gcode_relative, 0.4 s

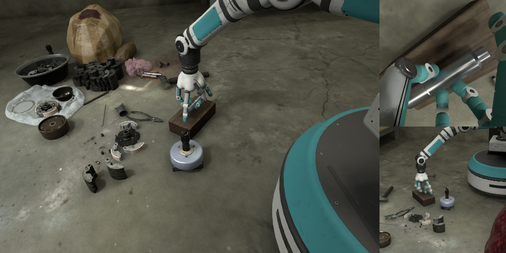R 456 -568 95, 0 0 -100, 78 -63 0, 24, tips 0 -22 146, 89 -29 145, 12 15 147, -12 15 146, -94 -30 144. Camera 513 219 686, -4 -74 -67, -99 10 -5

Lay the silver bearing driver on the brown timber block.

G91 G1 X-0.3 Y-0.7 Z-2.1 A0.0 B0.0 C0.0 S9.2
